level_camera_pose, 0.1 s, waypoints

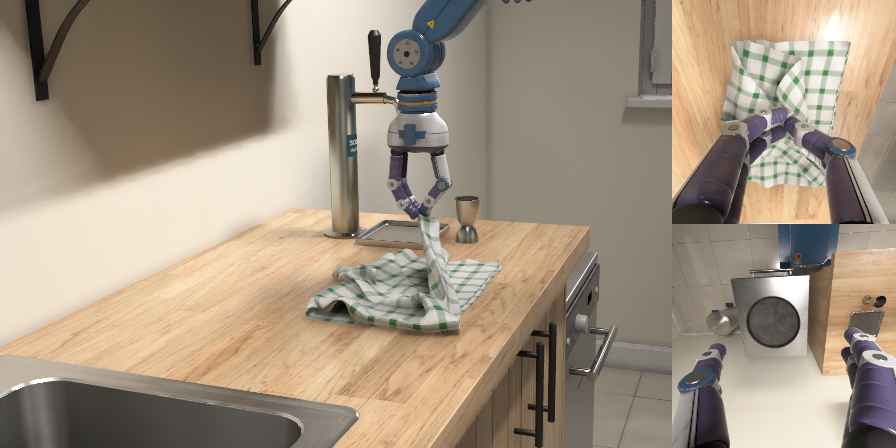R 375 6 1960, 0 100 0, -41 0 -91, 126, tips 0 -75 146, 12 74 147, -12 74 147. L 116 315 1403, 0 100 0, 91 0 -42, 0, tips 0 8 145, 12 -4 147, -12 -4 147. Camera 1340, -1 23 97, 100 4 0
R594502740500600500459500409126t500500500i500500500m500500500 L529579601500600500591500458000t500500500i500500500m500500500

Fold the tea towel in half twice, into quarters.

R594501740 L517577603500600501591501459000t500482491i500515493m500514493
